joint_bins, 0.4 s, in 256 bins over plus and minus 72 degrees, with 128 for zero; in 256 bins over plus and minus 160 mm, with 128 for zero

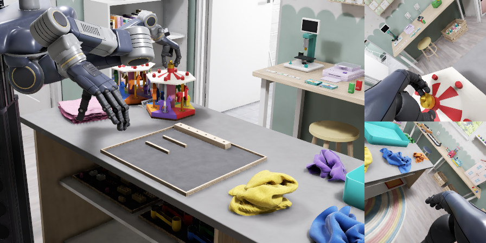R joints 3 106 62 109 -76 -112 -86, 297 -469 386, 2 0 -100, 94 -34 2, 96, tips 15 -12 123, 21 106 124, 4 106 125, -13 107 122, -28 104 102. L joints 84 67 -50 70 45 -79 7, 403 668 227, 0 1 -100, -78 -63 0, 35, tips 15 -22 124, 24 -72 125, 6 -72 125, -10 -41 60, -22 -41 55. Torso joints 577. Base. Camera 502 -1611 816, -2 94 -35, 100 3 2

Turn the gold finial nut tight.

128 128 128 128 128 128 128 255 128 128 128 128 128 128 128 128 128 128 128 128 128 128 128 108 132 124 121 84 97 215 61 128 123 128 128 134 128 128 131 128 128 129 133 129 129 133 128 128 128 128
